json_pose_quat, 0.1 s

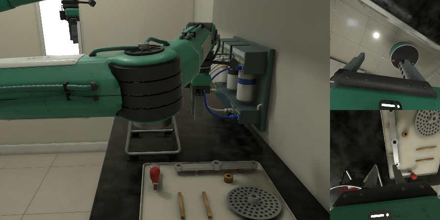R 660 -156 164, -1 0 -100, -31 -95 0, 41. L 407 475 311, 0 0 -100, 0 -100 0, 110. Base. Camera 290 -846 453, 35 87 -34, 93 -37 0
{"right": {"position": [0.660, -0.156, 0.164], "rotation": [0.001, -0.987, 0.158, 0.004], "gripper": 0.041}, "left": {"position": [0.407, 0.475, 0.311], "rotation": [0.001, 1.000, 0.000, -0.001], "gripper": 0.110}, "base": [0.000, 0.000, 0.000]}

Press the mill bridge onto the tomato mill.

{"right": {"position": [0.681, -0.198, 0.130], "rotation": [0.000, -0.987, 0.158, 0.002]}, "left": {"position": [0.407, 0.475, 0.312], "rotation": [0.000, 1.000, 0.000, 0.000]}}
